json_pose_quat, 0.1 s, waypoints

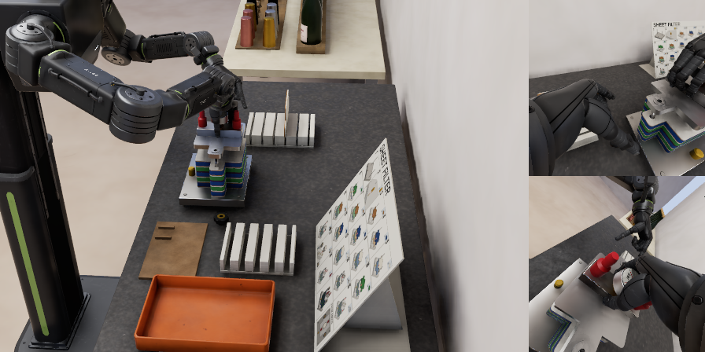R 440 -7 981, 0 0 -100, 0 100 0, 30, tips 15 21 106, 21 64 106, 3 64 104, -10 75 102, -23 77 91. L 441 158 964, -1 -64 -77, -100 1 0, 59, tips 12 10 103, 13 -87 105, 5 -36 63, -8 -34 56, -18 -32 50. Base. Camera 698 -1558 1882, -8 83 -56, 100 8 -1
{"right": {"position": [0.440, -0.007, 0.981], "rotation": [0.001, -0.002, 1.000, -0.002], "gripper": 0.030, "thumb": [0.015, 0.021, 0.106], "index": [0.021, 0.064, 0.106], "middle": [0.003, 0.064, 0.104], "ring": [-0.010, 0.075, 0.102], "little": [-0.023, 0.077, 0.091]}, "left": {"position": [0.441, 0.158, 0.964], "rotation": [0.243, 0.662, -0.667, 0.241], "gripper": 0.059, "thumb": [0.012, 0.010, 0.103], "index": [0.013, -0.087, 0.105], "middle": [0.005, -0.036, 0.063], "ring": [-0.008, -0.034, 0.056], "little": [-0.018, -0.032, 0.050]}, "base": [0.000, 0.000, 0.000]}

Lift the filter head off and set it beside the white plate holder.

{"right": {"position": [0.440, -0.007, 0.991], "rotation": [0.003, 0.002, 1.000, -0.001], "gripper": 0.014, "thumb": [0.018, 0.051, 0.094], "index": [0.020, 0.049, 0.103], "middle": [0.004, 0.050, 0.100]}, "left": {"thumb": [0.013, 0.010, 0.104], "index": [0.013, -0.089, 0.104], "middle": [0.005, -0.037, 0.063], "ring": [-0.008, -0.034, 0.055]}}
